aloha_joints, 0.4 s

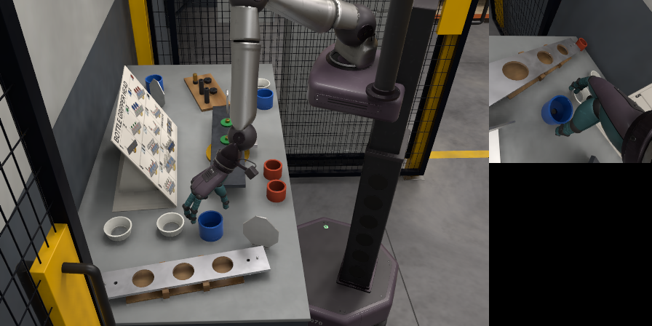R joints -43 68 25 98 42 -30 -49, 314 477 85, 0 0 -100, 64 77 0, 87, tips 15 -4 125, 24 98 125, 6 98 125, -10 40 67, -22 39 60. Torso joints 857. Base. Camera -118 1324 1033, 28 -72 -63, -93 -36 0
[-0.753, 1.185, 0.430, 1.707, 0.729, -0.525, -0.863, 0.91, 0.015, -0.004, 0.125, 0.024, 0.098, 0.125, 0.006, 0.098, 0.125, -0.010, 0.040, 0.067, -0.022, 0.039, 0.060, 0.857, 0.000, 0.000, 0.000]

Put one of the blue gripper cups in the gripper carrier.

[-0.753, 1.199, 0.432, 1.702, 0.716, -0.533, -0.855, 0.91, 0.015, -0.005, 0.124, 0.024, 0.098, 0.125, 0.006, 0.098, 0.125, -0.010, 0.040, 0.067, -0.021, 0.038, 0.059, 0.856, 0.000, 0.000, 0.000]
